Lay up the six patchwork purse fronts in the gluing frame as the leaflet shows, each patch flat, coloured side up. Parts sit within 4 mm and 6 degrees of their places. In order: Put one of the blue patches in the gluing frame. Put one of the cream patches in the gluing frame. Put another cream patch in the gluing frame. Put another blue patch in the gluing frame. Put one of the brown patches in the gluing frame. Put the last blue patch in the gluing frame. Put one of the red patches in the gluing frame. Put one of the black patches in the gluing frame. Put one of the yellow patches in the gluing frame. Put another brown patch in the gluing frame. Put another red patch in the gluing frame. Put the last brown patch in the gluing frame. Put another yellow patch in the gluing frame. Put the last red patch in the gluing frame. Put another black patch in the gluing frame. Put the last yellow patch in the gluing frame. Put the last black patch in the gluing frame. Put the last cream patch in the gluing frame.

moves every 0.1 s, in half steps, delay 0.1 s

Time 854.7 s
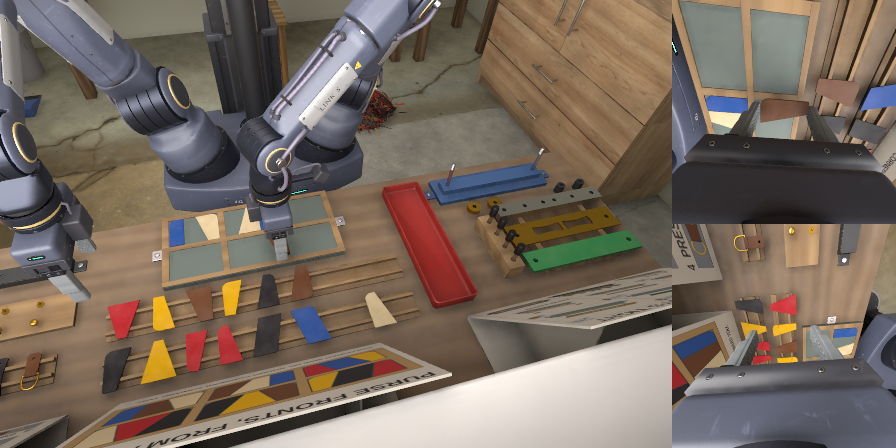C550 R414632337500600500474500597075e389548407 L477663375500600499526499403068e529557412

L485518510
L498516504
L499516503
L499512503
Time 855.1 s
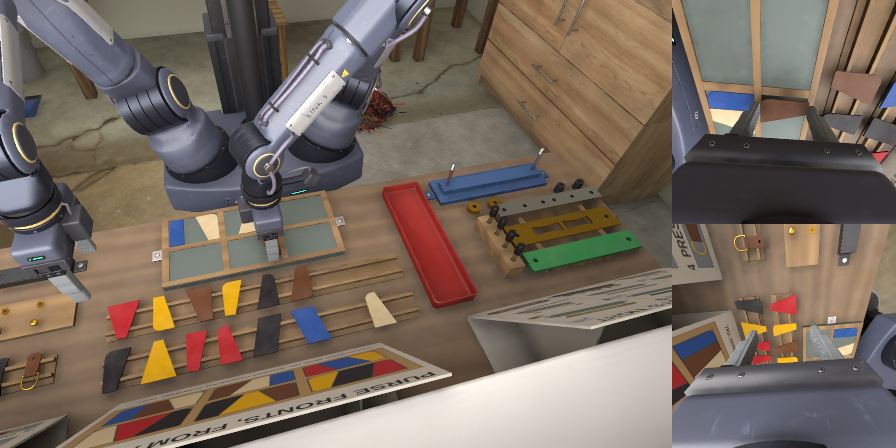C550 R414632337500600500474500597075e389548407 L474667377500600499526500403068e526558410

L498508501
L500504500
hold
hold
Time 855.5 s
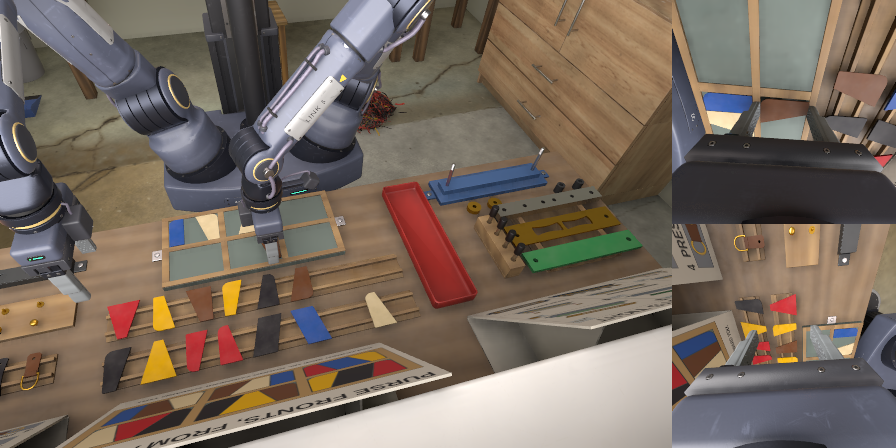C550 R414632337500600500474500597075e389548407 L473668377500600499526500403068e525559408

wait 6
L501498502500500500514
L501498502500500500507
hold
hold
hold
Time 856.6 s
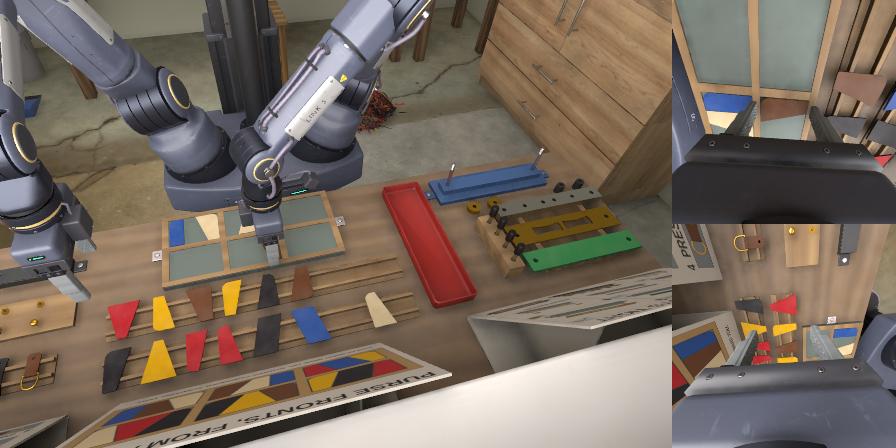C550 R414632337500600500474500597075e389548407 L473668377500600499526500403075e525559408

hold
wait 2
L500490504
L500480504
L502474499
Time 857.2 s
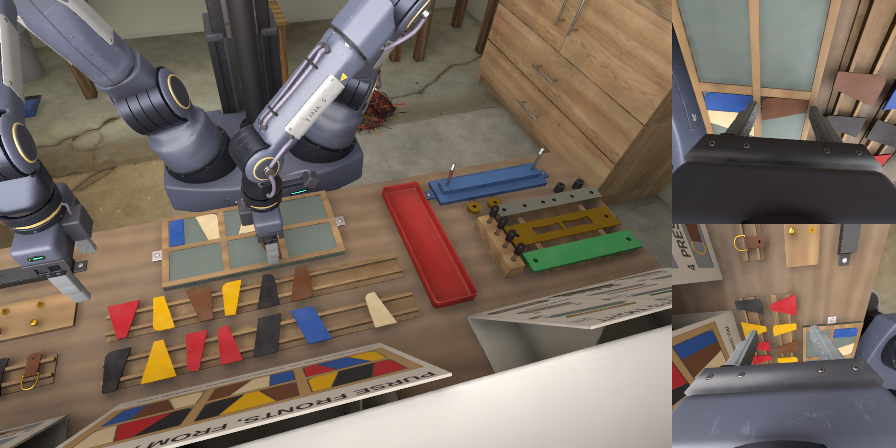C550 R414632337500600500474500597075e389548407 L473667377500600499526500403075e525559409

L505474492
L513476480
L522480464
L529488446
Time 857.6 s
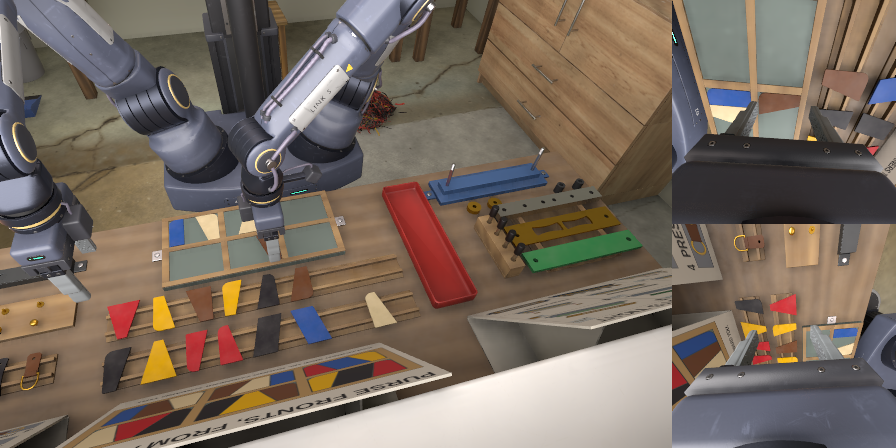C550 R414632337500600500474500597075e389548407 L475662374500600499526500403075e527557411

L537496431
L541500424
L543500415
L547498413
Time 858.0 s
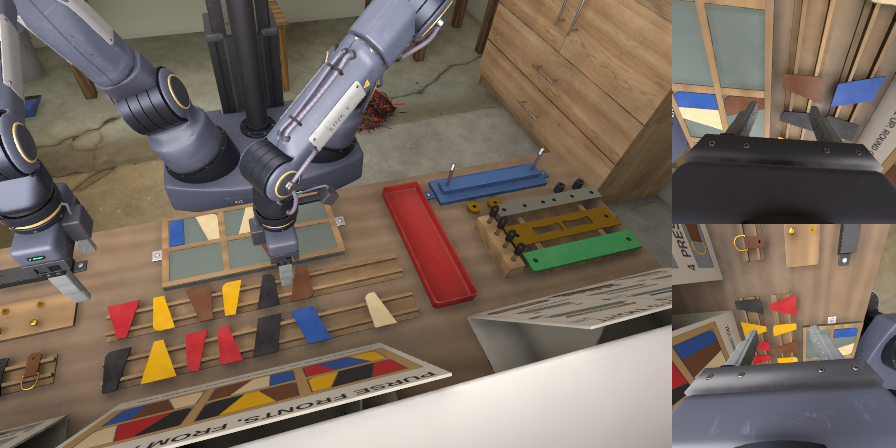C550 R414632337500600500474500597075e389548407 L482661359500600500526500403075e530561407

L547498418
L544502424
L536506434e509538466
L527512449
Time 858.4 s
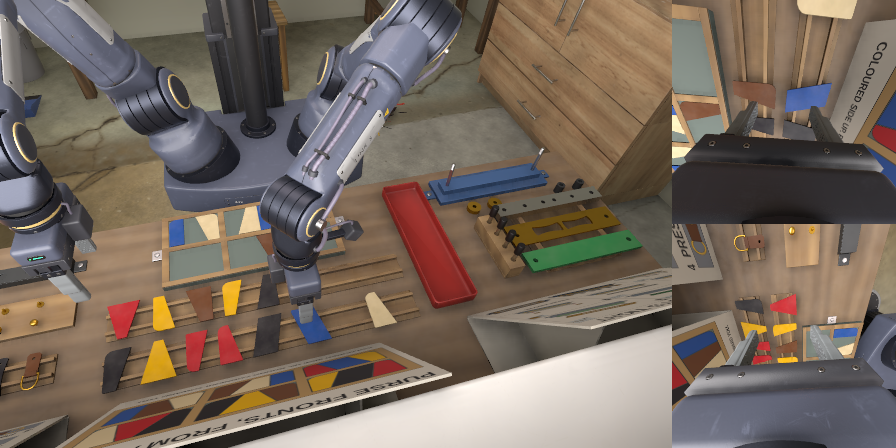C550 R414632337500600500474500597075e389548407 L491662342500600500526500403075e532568401

L521518463500500500500
L510520482
L504520495
L501518502
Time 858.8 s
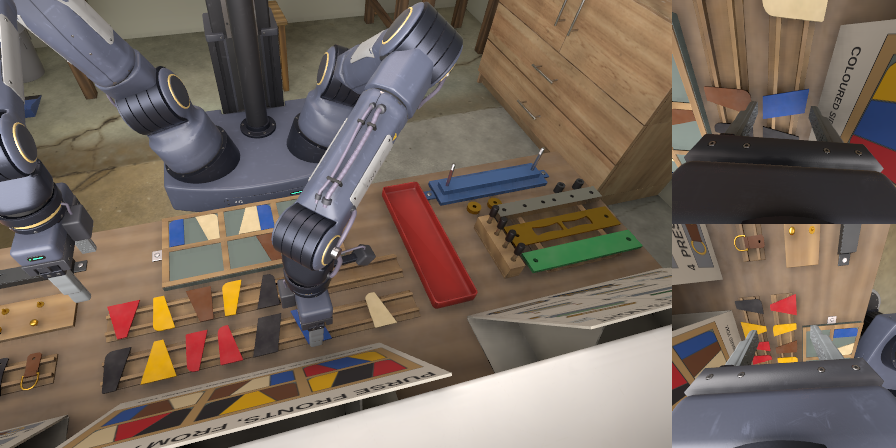C550 R414632337500600500474500597075e389548407 L495665335499600500526501403075e533574396

L500518504
L501514502
L501510502
hold
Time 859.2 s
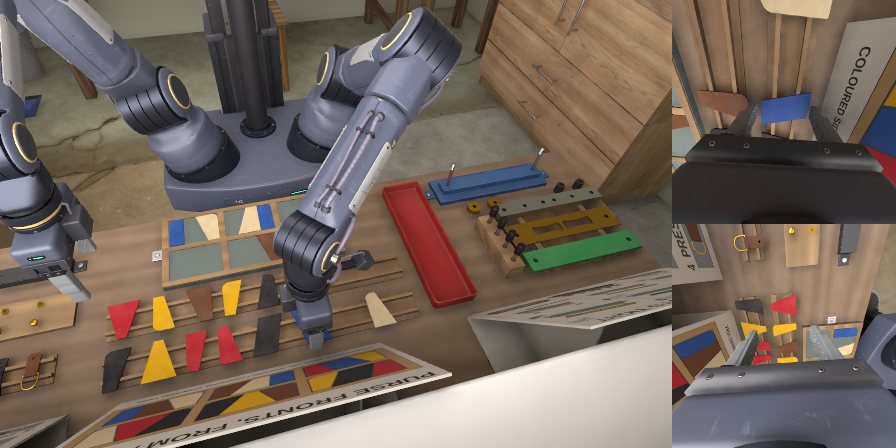C550 R414632337500600500474500597075e389548407 L495669336500600500526500403075e533575395

hold
hold
L501500502500500500490
hold
hold
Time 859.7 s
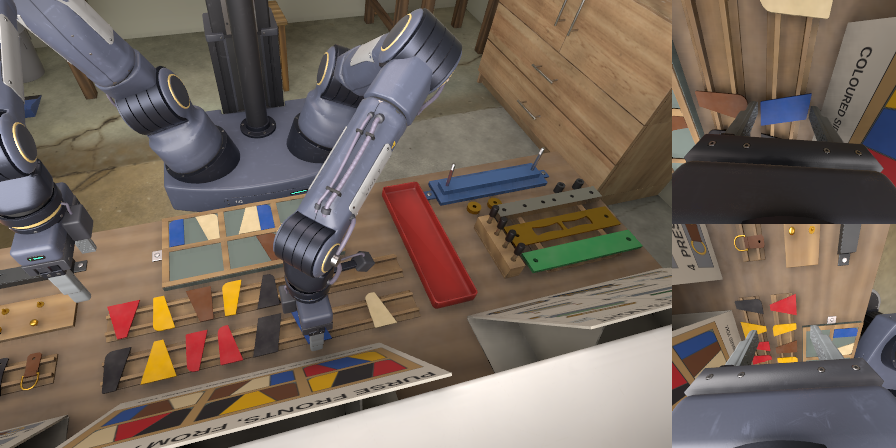C550 R414632337500600500474500597075e389548407 L495670336500600500526500403075e533576395

hold
hold
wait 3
L498486501
L498476501
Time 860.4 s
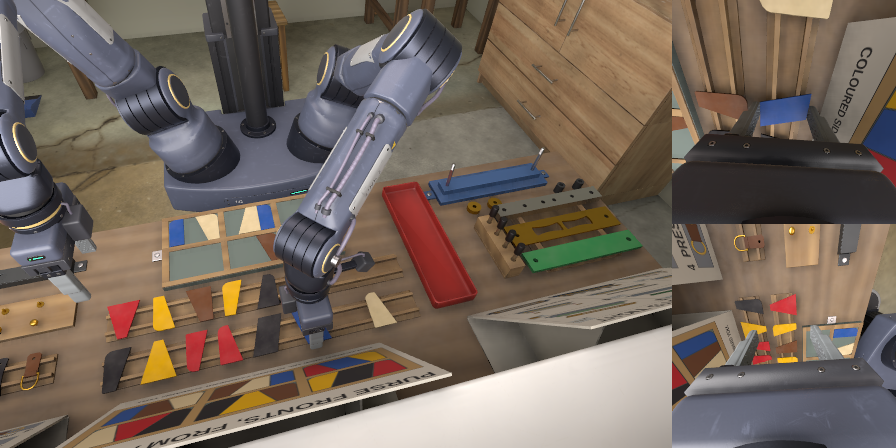C550 R414632337500600500474500597075e389548407 L495670336500600500526500403068e533576395

L498468504
L499468510
L499470520
L498476530
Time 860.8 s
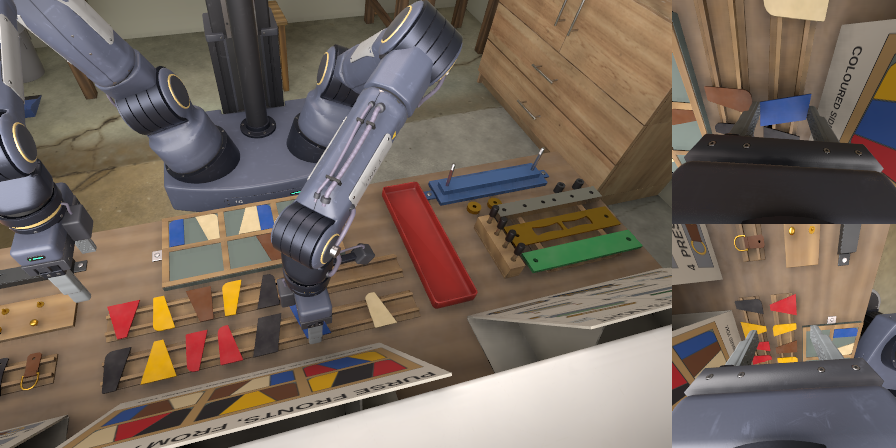C550 R414632337500600500474500597075e389548407 L495664336500600500526500403068e533573397

L496484543
L495492555
L493496571
L492498581
